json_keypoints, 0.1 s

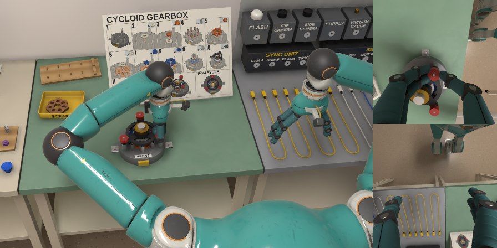R 346 -136 206, 0 0 -100, 0 100 0, 126, tips 0 -75 146, 12 74 147, -12 74 147. L 485 223 90, 4 0 -100, -100 5 -4, 16, tips 0 17 146, 12 -16 147, -12 -16 147. Base. Camera -420 301 1081, 68 -12 -72, -13 -99 4
{"right": {"points": [345.8, -135.8, 325.5, 345.8, -208.8, 205.5, 345.9, -62.7, 205.6], "thumb": [0.0, -74.9, 145.6], "index": [11.5, 73.6, 146.7], "middle": [-11.5, 73.6, 146.7]}, "left": {"points": [480.7, 223.4, 209.4, 467.5, 224.1, 88.8, 503.1, 222.3, 90.2], "thumb": [0.0, 16.7, 145.6], "index": [11.5, -16.3, 146.5], "middle": [-11.5, -15.8, 147.0]}, "base": [0.0, 0.0, 0.000]}

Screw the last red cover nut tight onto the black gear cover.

{"right": {"points": [346.1, -135.9, 325.4, 346.1, -208.9, 205.4, 346.2, -62.8, 205.5]}, "left": {"points": [481.8, 226.3, 209.4, 476.8, 229.5, 89.1, 494.7, 218.3, 89.9], "thumb": [0.0, -0.6, 138.2], "index": [11.5, -4.1, 142.1], "middle": [-11.5, -2.0, 142.0]}, "base": [0.0, 0.0, -0.001]}
